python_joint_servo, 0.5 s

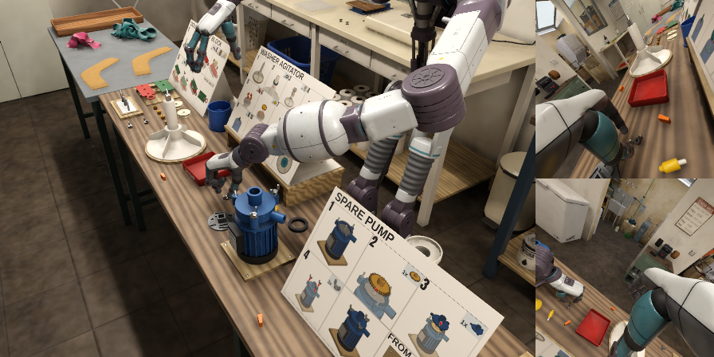R joints 80 61 -60 126 -124 85 -121, 618 -236 373, 0 0 -100, 100 0 0, 119, tips 21 -13 152, 30 130 154, 6 130 154. L joints 86 26 -105 81 80 -25 -2, 733 -63 44, 5 -7 -100, -50 86 -9, 10, tips 21 -36 154, 24 -78 155, 9 -54 93. Torso joints 551. Base. Camera 1249 901 879, -47 -66 -59, -81 59 -2
right.servo_j([1.389, 1.068, -1.053, 2.191, -2.169, 1.491, -2.120])
right.gripper.move(0.119)
right.move_thumb(0.021, -0.013, 0.152)
right.move_index(0.030, 0.130, 0.154)
right.move_middle(0.006, 0.130, 0.154)
left.servo_j([1.497, 0.456, -1.836, 1.415, 1.391, -0.429, -0.030])
left.gripper.move(0.010)
left.move_thumb(0.021, -0.036, 0.154)
left.move_index(0.024, -0.078, 0.155)
left.move_middle(0.009, -0.054, 0.093)
torso.move(0.551)
base.move(0.000, 0.000, 0.000)

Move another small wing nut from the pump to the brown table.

left.servo_j([1.588, 0.601, -1.768, 1.533, 1.621, -0.554, -0.277])
left.gripper.move(0.008)
left.move_thumb(0.021, -0.037, 0.154)
